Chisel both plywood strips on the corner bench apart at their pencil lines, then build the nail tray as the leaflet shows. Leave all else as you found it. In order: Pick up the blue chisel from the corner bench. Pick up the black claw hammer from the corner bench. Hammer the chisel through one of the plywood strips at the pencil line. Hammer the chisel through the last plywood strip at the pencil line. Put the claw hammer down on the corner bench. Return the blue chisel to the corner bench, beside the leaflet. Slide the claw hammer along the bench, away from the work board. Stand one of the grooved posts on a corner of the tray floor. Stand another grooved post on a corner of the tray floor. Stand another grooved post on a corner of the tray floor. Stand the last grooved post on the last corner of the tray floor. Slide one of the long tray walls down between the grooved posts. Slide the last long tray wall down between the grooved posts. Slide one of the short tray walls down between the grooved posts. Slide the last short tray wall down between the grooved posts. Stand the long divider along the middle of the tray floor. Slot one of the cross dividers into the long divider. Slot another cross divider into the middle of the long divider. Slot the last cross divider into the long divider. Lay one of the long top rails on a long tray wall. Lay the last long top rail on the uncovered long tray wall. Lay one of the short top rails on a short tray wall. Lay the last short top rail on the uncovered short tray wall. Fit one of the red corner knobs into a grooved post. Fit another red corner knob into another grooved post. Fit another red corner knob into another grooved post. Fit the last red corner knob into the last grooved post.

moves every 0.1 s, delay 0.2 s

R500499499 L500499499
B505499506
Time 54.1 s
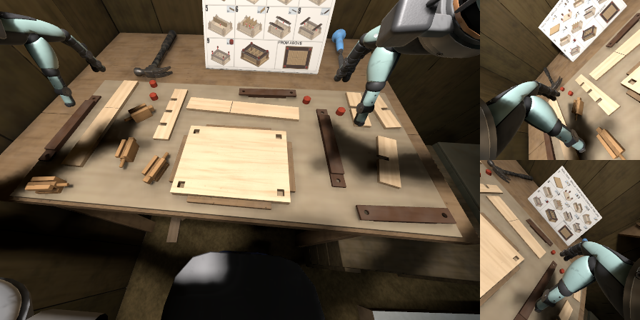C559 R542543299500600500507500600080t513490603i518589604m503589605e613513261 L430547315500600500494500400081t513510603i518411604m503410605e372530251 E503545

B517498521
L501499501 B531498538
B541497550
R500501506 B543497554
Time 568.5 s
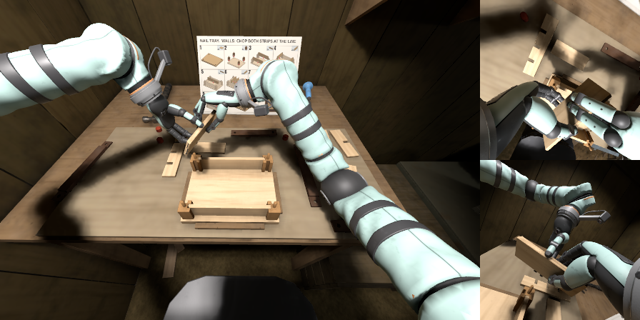C551 R478570331452585479413458527007t513528605i521547607m505548606e560585292 L474570324587542474541409489044t513491604i520434606m506434605e391534282 E501542

Rt501508498i498492498m500497498
Rt501516494i498488496m500494495
Rt502522492i497487496m499492494
hold
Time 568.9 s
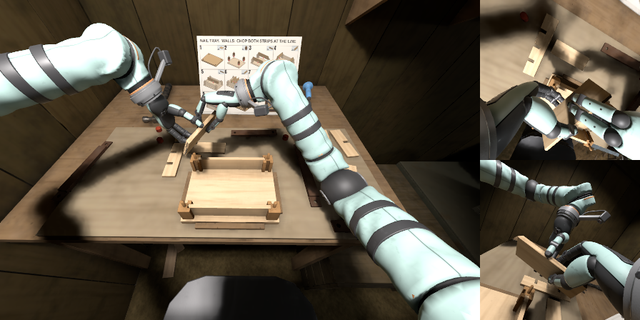C551 R478570331452585479413458527005t513529605i520546606m505546606e560585292 L474570324587542474541409489044t513491604i520434606m506434605e391534282 E501542

hold
Lt500486498i499507499m500506499
Rt502519492 Lt499500500i500501500m500501500
Lt500501500i500499500m500499500
Lt500502500i500498500m500499500
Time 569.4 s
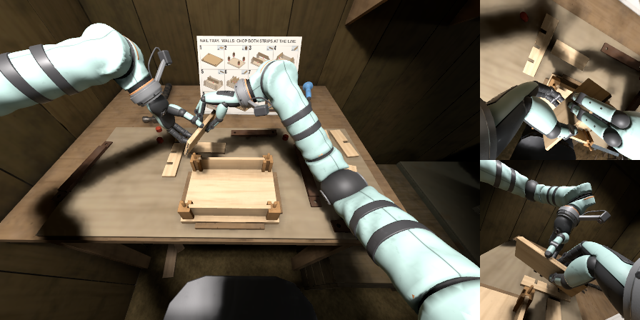C551 R478570330452585478413458527004t513530605i520546606m504546605e560585292 L474570324587542474541409489045t512491604i520434606m506433605e391534282 E501542

Lt500502500i500498500m500498500
Lt500502500i500498500m500498500
Lt500507500i500491500m500491500
Lt500507500i500490500m499488500
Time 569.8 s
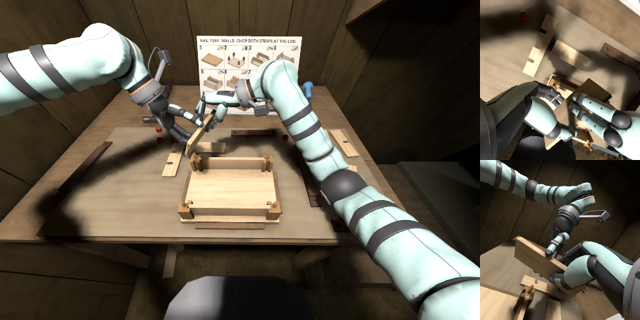C551 R478570331452585479413458527003t512530604i520546606m504546605e560585292 L473570324587542474541409489050t512494604i520431606m506431605e391534281 E501542

Li500492500m499491500
Lm500497500
Lm500501500
Lt501500500
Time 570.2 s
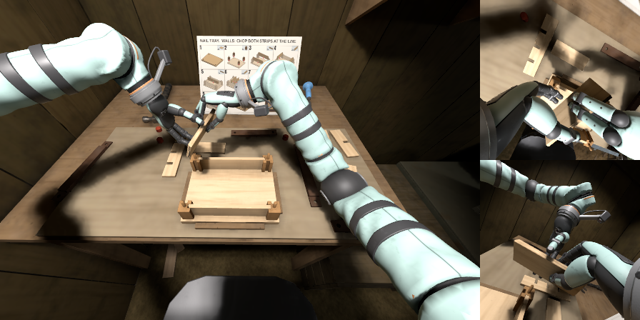C551 R478570331452585479413458527003t512530604i520546606m504546605e560585292 L473570324587542474541409489068t512501605i520421606m505420605e391534281 E501542

L497497500
L491494501
L484491503501501500500t500499500
L477488506503503500500
R500499498 L477489506505507501500
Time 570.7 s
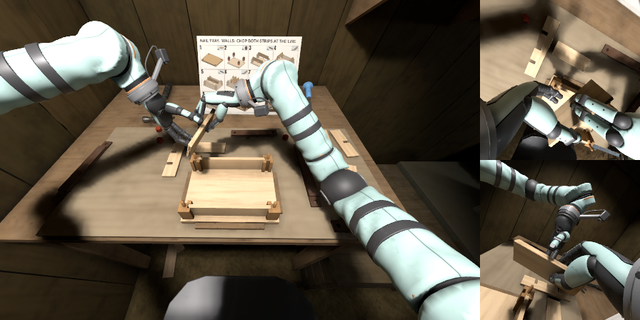C551 R478570330452585479413458527003t512530604i520546606m504546605e560585292 L470569325587542474541409489067t513501604i520421606m505421605e389534280 E501542

R500500497500499499500 L483494505508512502500
R498501494499498497500 L490498504510514502500
R496503491499496494500 L494499503511515502500
R493506487499494492500 L494499502511516502500
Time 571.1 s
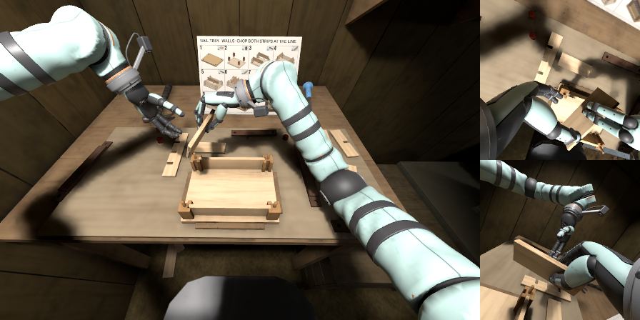C551 R477571330453586478413459526003t512530604i520546606m504546605e559585292 L461566328582546467539412475066t513500605i520421606m505421605e388534278 E501542

R490508483499493490500 L493500502511515502500
R488510480499492487500 L493500502511515502500
R488510479498491486500 L493499502511515502500
R488511480498491487500e491480507 L494499502511515502500
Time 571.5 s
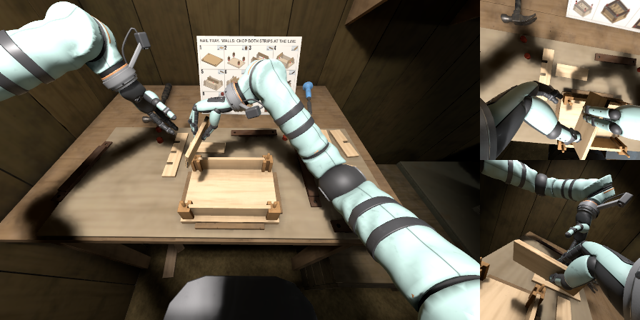C551 R473576323471591472405475517003t512530604i520546606m504546605e556580294 L457567329571556456532420449066t513500605i520421606m505421605e387535278 E501542

R489512482498492488500e493479507 L494500502511515502500
R492512484499493489500e493482506 L494499501511516502500
R494513487499495492500e493488504 L494499501511516502500
R496512491499497495500 L493499501511515502500
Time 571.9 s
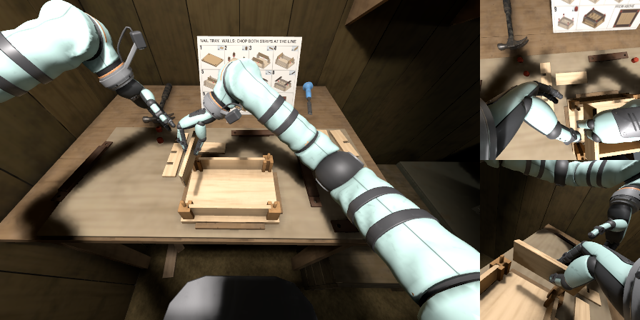C551 R469581316490594467401492506003t512530604i520546606m504546605e553572297 L454567331559564452521429432066t513500605i520421606m505421605e387537278 E501542

R498509494500498497500 L494499501510515502500
R499507496t501519493i498488495 L494500501510515502500
R501504498 L494500502511515502500
R501501499 L494499501511516501500
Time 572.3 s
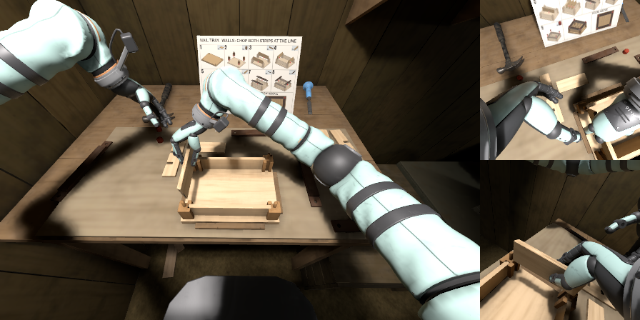C551 R467586312499594466400500502003t512530604i520546606m504546605e552572297 L450568331546574450505442419066t513500605i520421606m505421605e385539277 E501542

L493499501511516501500
R501499499 L493499501511515502500
L494500501511515502500
Rt504520492i497491496 L494500501511515502500
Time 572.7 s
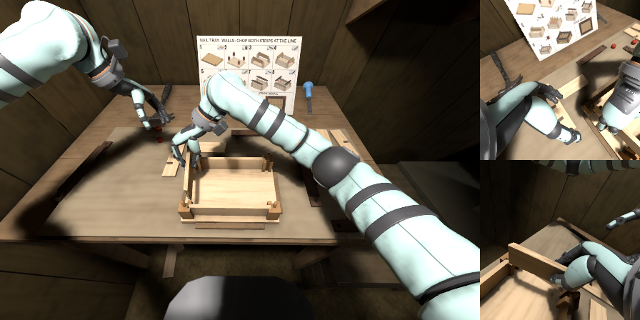C551 R467588312499594466400499502003t510529605i521544606m504546605e551572297 L446569333532583454485456411066t513500605i520421606m505421605e384542275 E501542

L493499500511516502500
L493499500510516502500
L493500501510515502500
L493500501511515502500
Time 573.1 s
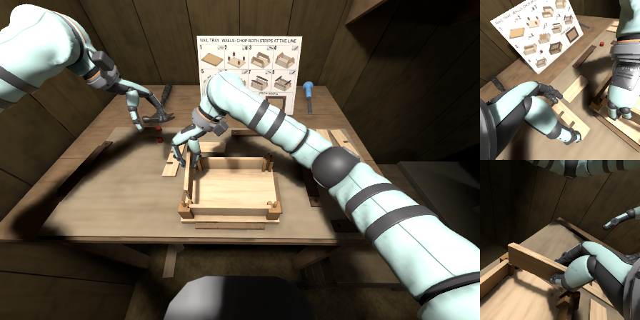C551 R467588312499594466400499502003t511529604i521544606m504546605e552572297 L443569334520590462465471411066t513500605i520421606m505421605e382545274 E501542

L493500500511515502500
Rt505520493i496490496 L493500500511515502500
L494500500511515502500
L494499500511516502500
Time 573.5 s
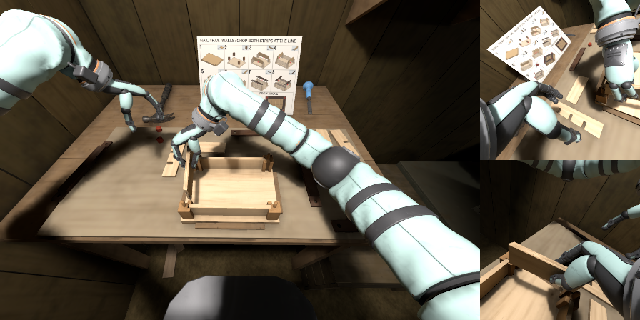C551 R467588312499594466400499502003t511529604i521544606m504546605e552572297 L439570335510596474445484418066t513500605i520421606m505421605e380548271 E501542

L493499500510516502500
Ri498487495 L493500500510515502500
L493500500510514502500
L494500500508512501500
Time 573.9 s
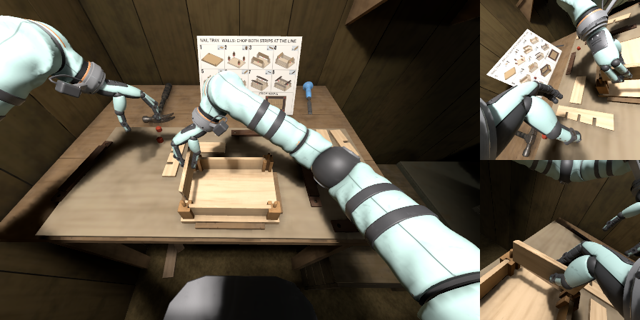C551 R467588313499594466400499502004t512530605i519546606m504546605e552572297 L435571336503599489427494431066t513500605i520421606m505421605e378552269 E501542

L496500499506509501500
L499499499
L501498499501501501500
hold
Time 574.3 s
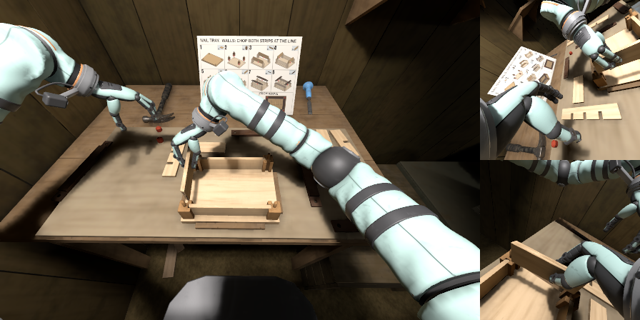C551 R467588313499594466400499502003t512529605i520545606m504546605e552572297 L432572337500600500417500444066t513500605i520421606m505421605e377554267 E501542

hold
hold
R501499499498501500500
R500500499496502500500
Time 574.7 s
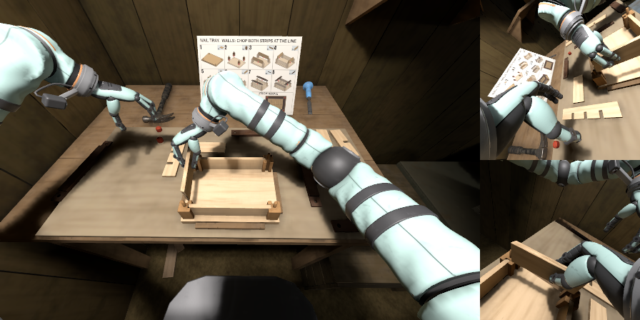C551 R467588313499594466400499502003t512529605i520545606m504546605e552572297 L432571337500600500417500444066t513500605i520421606m505421605e377554267 E501542

R500501499494502500500
R501501499494502500500
R501501499494503500500
R500501499495503500500
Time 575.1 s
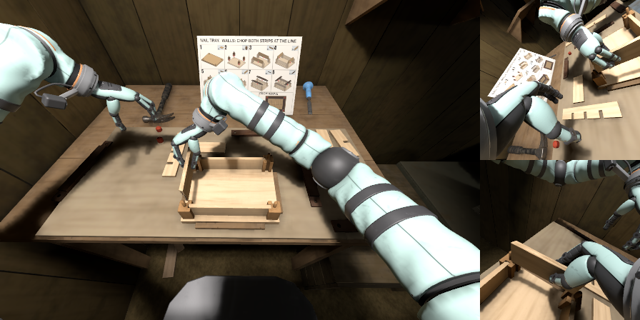C551 R467588312498591459400500504003t512529605i520545606m504546605e551573297 L432571337500600500417500444066t513500605i520421606m505421605e378554268 E501542

hold
hold
hold
hold
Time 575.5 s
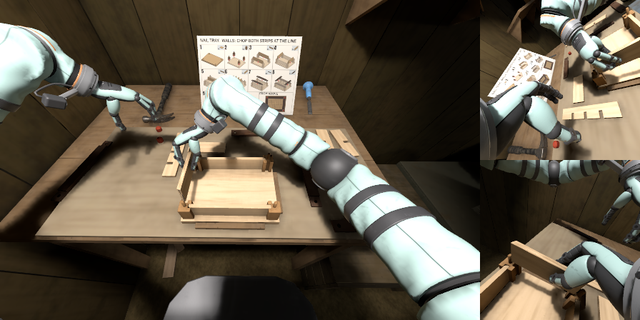C551 R467589312497589455400500507003t512529605i520545606m504546605e551573297 L432571337500600500417500444066t513500605i520421606m505421605e378554267 E501542

R501499498501500499500
R500500498
R500501498
R501502499
R503501499
